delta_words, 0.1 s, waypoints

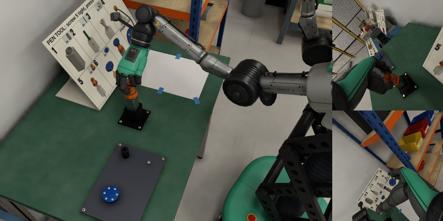R 167 394 875, -93 29 -22, -15 25 96, 96, tips 15 -12 123, 21 106 124, 4 106 125, -13 107 122, -28 104 102. L -113 673 645, 0 100 1, 47 -1 88, 21, tips 15 -28 124, 24 -63 125, 6 -65 125, -10 -43 56, -22 -41 51. Base. Camera 841, 0 78 63, 100 0 0

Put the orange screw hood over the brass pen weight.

R left 1 near 1 tipaway 0t500500500 L right 1 cw 47 close 15t501484496i498509497m500509497r500500500l500499500 B500500500
